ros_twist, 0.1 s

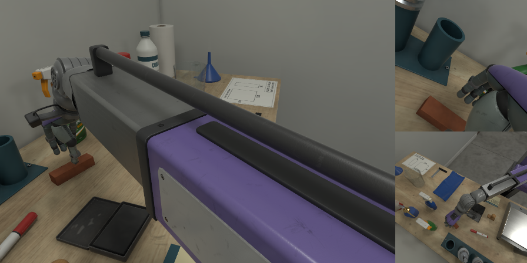R 725 -371 61, 0 0 -100, 95 -31 0, 51, tips 15 14 122, 21 81 123, 4 81 123, -12 81 119, -28 83 106. Camera 278 4 405, 27 -82 -50, -95 -31 -1

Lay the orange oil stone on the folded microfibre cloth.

twist: {linear: {x: 0.000, y: -0.001, z: -0.082}, angular: {x: 0.00, y: 0.00, z: 0.04}}
gripper: {position: 0.052}
thumb: {thumb_x: 0.000, thumb_y: 0.000, thumb_z: 0.000}
index: {index_x: 0.000, index_y: 0.000, index_z: 0.000}
middle: {middle_x: 0.000, middle_y: 0.000, middle_z: 0.000}
ring: {ring_x: 0.000, ring_y: 0.000, ring_z: 0.000}
little: {little_x: 0.000, little_y: 0.000, little_z: 0.000}
